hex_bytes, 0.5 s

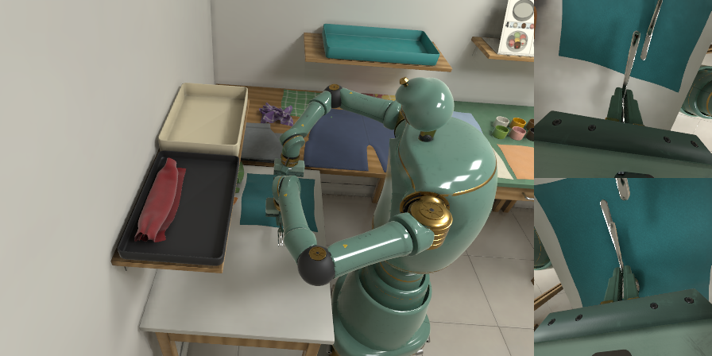R 129 988 1013, -1 98 -18, -100 0 6, 5. L 99 958 821, 0 98 22, 100 0 0, 6. Base. Camera 1028, 4 68 73, 100 -5 0

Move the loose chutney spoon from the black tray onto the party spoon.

7FC809824800800800F3D7FC7F6813800800800F23800800800
